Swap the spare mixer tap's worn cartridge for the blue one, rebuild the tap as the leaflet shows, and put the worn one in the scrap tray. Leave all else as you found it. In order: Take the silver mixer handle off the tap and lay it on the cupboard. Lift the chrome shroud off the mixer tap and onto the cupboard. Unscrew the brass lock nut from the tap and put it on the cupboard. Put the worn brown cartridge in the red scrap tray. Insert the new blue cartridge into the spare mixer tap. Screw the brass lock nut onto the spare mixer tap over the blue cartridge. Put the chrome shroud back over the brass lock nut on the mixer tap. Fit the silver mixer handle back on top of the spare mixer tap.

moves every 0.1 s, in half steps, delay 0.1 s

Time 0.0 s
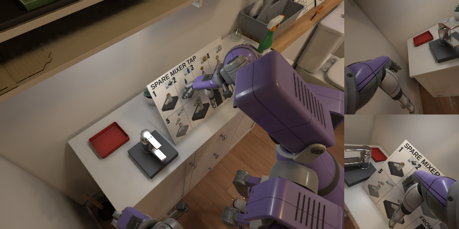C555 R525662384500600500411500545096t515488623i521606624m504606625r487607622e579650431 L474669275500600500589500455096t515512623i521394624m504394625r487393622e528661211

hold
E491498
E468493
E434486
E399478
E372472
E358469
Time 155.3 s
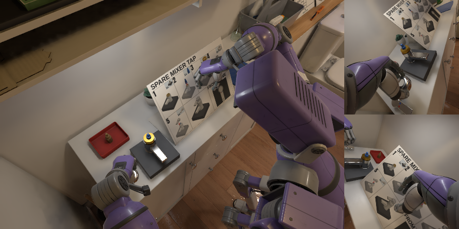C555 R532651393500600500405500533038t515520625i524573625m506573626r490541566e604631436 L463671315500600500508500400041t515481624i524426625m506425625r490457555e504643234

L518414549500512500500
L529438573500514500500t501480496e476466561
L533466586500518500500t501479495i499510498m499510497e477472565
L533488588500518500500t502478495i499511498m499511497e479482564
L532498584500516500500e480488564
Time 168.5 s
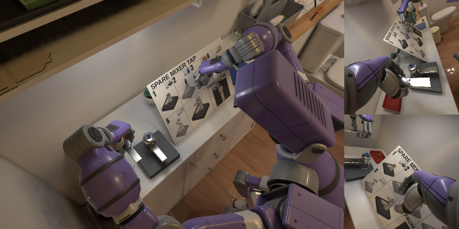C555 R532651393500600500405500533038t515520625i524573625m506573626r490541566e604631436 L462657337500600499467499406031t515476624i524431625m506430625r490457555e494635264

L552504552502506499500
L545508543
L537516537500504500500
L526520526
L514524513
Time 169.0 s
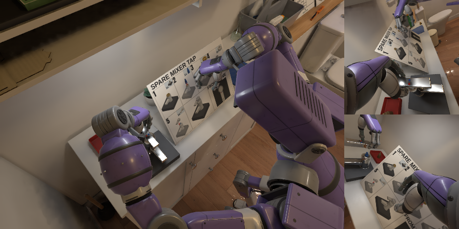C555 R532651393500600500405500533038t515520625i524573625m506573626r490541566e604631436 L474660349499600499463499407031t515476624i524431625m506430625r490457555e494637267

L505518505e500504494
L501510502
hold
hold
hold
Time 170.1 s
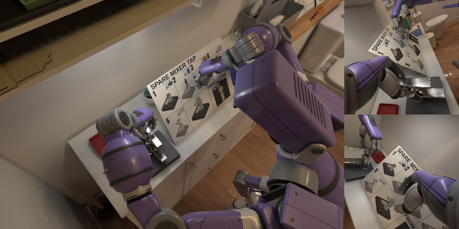C555 R532651393500600500405500533038t515520625i524573625m506573626r490541566e604631436 L475664350504600501460502408031t515476624i524431625m506430625r490457555e493640268

L499512498498500501500
L500514500
L500500500500500500500
hold
hold
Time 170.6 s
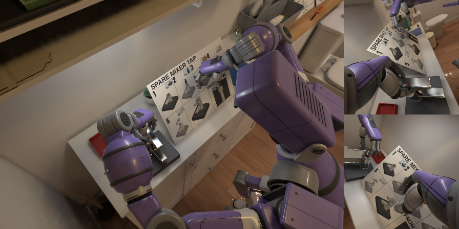C555 R532651393500600500405500533038t515520625i524573625m506573626r490541566e604631436 L476665350503600501460502408031t515476624i524431625m506430625r490457555e493640267

L500500500
hold
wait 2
L500496500498498499500
L499494498498496499500
L499498498
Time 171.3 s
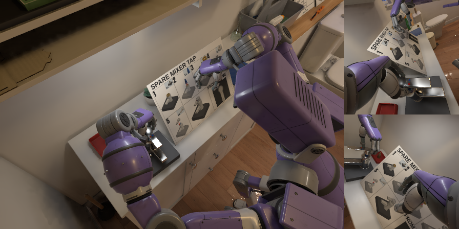C555 R532651393500600500405500533038t515520625i524573625m506573626r490541566e604631436 L475665350504600500461502408031t515476624i524431625m506430625r490457555e493640268

L499506498
L500510500
L500512500
L500510500
L500510500
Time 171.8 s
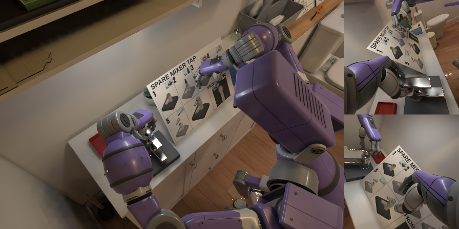C555 R532651393500600500405500533038t515520625i524573625m506573626r490541566e604631436 L475667350504600500462502408031t515476624i524431625m506430625r490457555e493641267

L500510500
L500512500
L500512500
L501510502
L501510502
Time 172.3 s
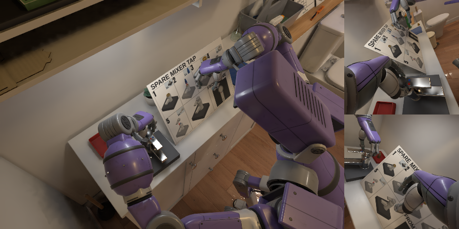C555 R532651393500600500405500533038t515520625i524573625m506573626r490541566e604631436 L475669350504600500462502408031t515476624i524431625m506430625r490457555e493642267

L500500500
hold
hold
L500500500
hold
hold
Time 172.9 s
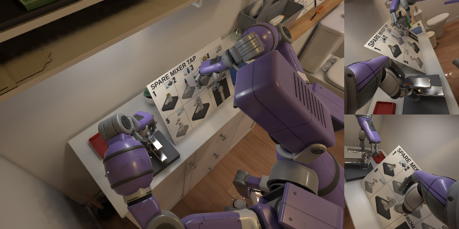C555 R532651393500600500405500533038t515520625i524573625m506573626r490541566e604631436 L475669350504600500462501408031t515476624i524431625m506430625r490457555e493642267

Lt501488497i499506499m500506498
L500500500500502500500t500498500i500501500m500501500
Lt500501500i500499500m500499500
L500500500500502500500t500501500i500499500m500499500
L500500500500502500500t500502500i500498500m500498500
L500498500t500502500i500498500m500497500
Lt500508500i500492500m500493500r500501503
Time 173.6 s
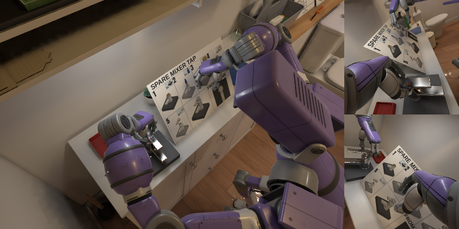C555 R532651393500600500405500533038t515520625i524573625m506573626r490541566e604631436 L475668350504600500460501408037t515479624i524428625m506427625r490457555e493642267

Lt500512500i500487500m500488500r500501505
Lt500513500i500487500m500488500r500501505
Lr500501505
Lt500504500r500501505
Lr500501504
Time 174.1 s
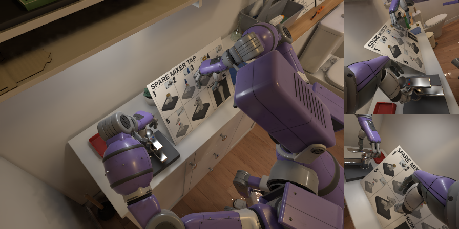C555 R532651393500600500405500533038t515520625i524573625m506573626r490541566e604631436 L475668350504600500460501408064t515493624i524414625m506414625r490459562e493642267

L500498500r500501503
L500486500i499500500
L499470498501500502500
L498452492504500505500
L493442481504496507500
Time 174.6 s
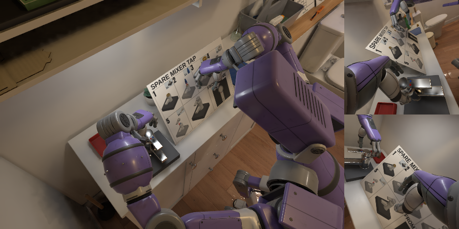C555 R532651393500600500405500533038t515520625i524573625m506573626r490541566e604631436 L475664350503600500460501408065t515493624i523414625m506413625r490460566e493640268

L478456452501484504500
L464480425498472501500e512492432
L456498409500466500500e516498417
L455504405500466500500
L458506408498468501500
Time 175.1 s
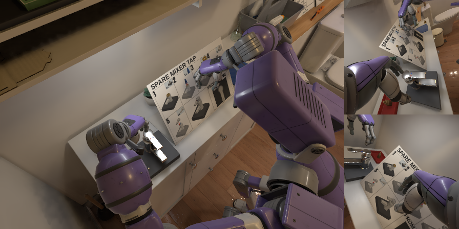C555 R532651393500600500405500532038t515520625i524573625m506573626r490541566e604631436 L468657334500600501479501402065t515493624i523414625m506413625r490460566e497638252

L460506418498472501500
L465504429498476501500
L468504438500478500500
L474504445500480500500
L479502454498484501500e513500471
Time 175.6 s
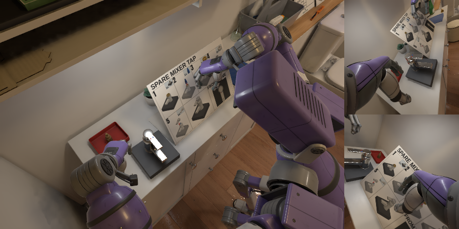C555 R532651393500600500405500533038t515520625i524573625m506573626r490541566e604631436 L459658314500600501502501400065t515493624i523414625m506413625r490460566e501640239

L483502463498486501500e511496478
L487502475500490500500e506498486
L491502484e504500493
hold
hold
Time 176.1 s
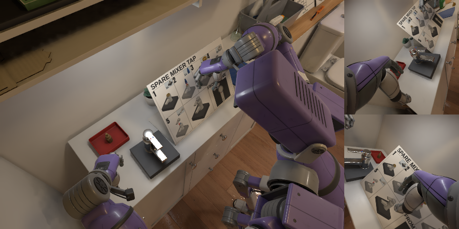C555 R532651393500600500405500533038t515520625i524573625m506573626r490541566e604631436 L455659307500600501511501401065t515493624i523414625m506413625r490460566e503640236

hold
hold
hold
hold
hold
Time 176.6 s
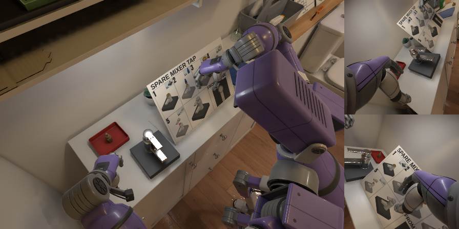C555 R532651393500600500405500533038t515520625i524573625m506573626r490541566e604631436 L455659307500600501511501401065t515493624i523414625m506413625r490460566e503640236

hold
hold
hold
hold
hold
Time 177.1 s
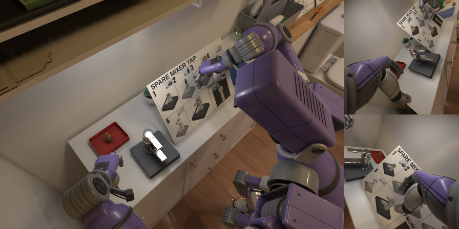C555 R532651393500600500405500533038t515520625i524573625m506573626r490541566e604631436 L455659307500600501511501401065t515493624i523414625m506413625r490460566e503640236

done
